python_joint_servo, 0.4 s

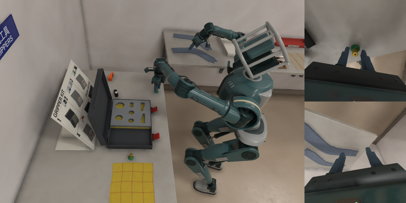R joints 122 86 -97 123 -99 101 68, 386 -422 164, 35 -24 -91, 57 82 0, 60. L joints 104 1 -112 62 113 -78 46, 536 -16 31, 0 0 -100, -18 -98 0, 34. Torso joints 253. Base. Camera 323 1048 999, 15 -69 -71, -95 -30 9
right.servo_j([2.128, 1.503, -1.690, 2.154, -1.721, 1.771, 1.189])
right.gripper.move(0.060)
left.servo_j([1.809, 0.019, -1.957, 1.079, 1.964, -1.362, 0.795])
left.gripper.move(0.034)
torso.move(0.253)
base.move(0.000, 0.000, 0.000)

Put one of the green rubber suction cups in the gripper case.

left.gripper.move(0.023)
